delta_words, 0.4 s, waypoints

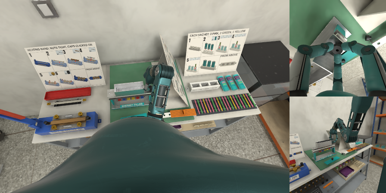R 31 661 414, -11 99 2, 35 6 -93, 19, tips 0 -19 151, 15 9 150, -14 8 151. Base. Head -7 62. Camera 824, 0 88 47, 100 0 0

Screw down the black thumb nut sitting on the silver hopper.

R right 1 up 1 away 1 ccw 24 open 5t500497500i502501500m498501500 B500500500
